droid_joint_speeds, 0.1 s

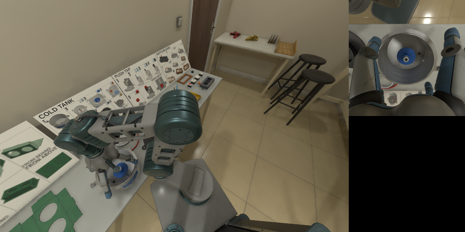R joints -43 -21 -23 136 0 67 -11, 273 304 139, 0 0 -100, 26 97 0, 160, tips 0 -92 158, 114 0 146, 0 92 158, -114 0 146. Torso joints 562. Base. Camera 9 130 680, 58 -28 -77, -43 -90 0

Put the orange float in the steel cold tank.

[0.00, 0.00, 0.00, 0.00, 0.00, 0.00, 0.00, 0.00, 0.000, 0.000, 0.000, 0.016, 0.000, -0.005, 0.000, 0.000, 0.000, -0.018, 0.000, -0.013, 0.000, 0.000, 0.000, 0.00]
